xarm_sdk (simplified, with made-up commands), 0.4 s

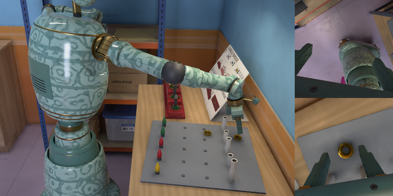R 401 -729 70, 14 -22 -97, -84 -54 0, 53. L 398 261 183, 0 0 -100, 0 -100 0, 110. Base. Camera -768 -1257 849, 65 60 -47, 69 -72 1
right.set_servo_cartesian([400.5, -728.6, 70.3, -179.9, -15.1, -57.6])
right.set_gripper_position(410)
left.set_servo_cartesian([398.4, 261.5, 183.2, -180.0, 0.1, 0.0])
left.set_gripper_position(850)
base.move(0.0, 0.0, 0.0)

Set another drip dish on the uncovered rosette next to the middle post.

right.set_servo_cartesian([400.6, -728.6, 36.3, -179.9, -15.1, -58.1])
left.set_servo_cartesian([398.5, 261.6, 183.1, -180.0, 0.0, 0.0])
